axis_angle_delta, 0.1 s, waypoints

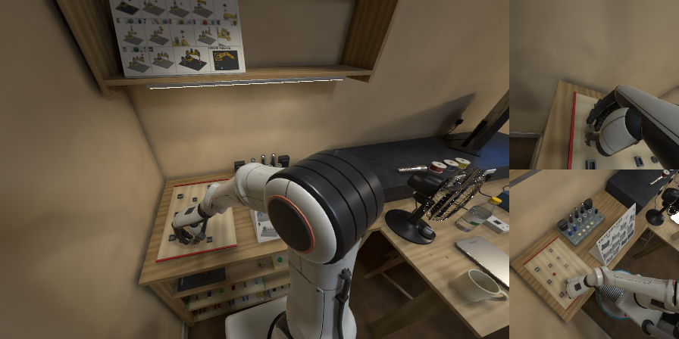R 466 282 882, -2 5 -100, 47 88 3, 14, tips 21 49 177, 34 87 178, 8 82 177, -15 60 80, -31 59 73. Base. Camera 24 134 1545, 77 -21 -61, -27 -96 0

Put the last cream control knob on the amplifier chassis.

position: 3.3 0.0 1.7; rotation: -0.02 -0.03 -1.00 10.7; gripper: 0.1; thumb: 0.3 2.1 -0.7; index: -0.2 -1.3 -0.4; middle: 0.0 -0.7 -0.3; ring: -0.1 0.1 -0.1; little: 0.0 0.1 0.0
base: 0.0 0.0 0.0
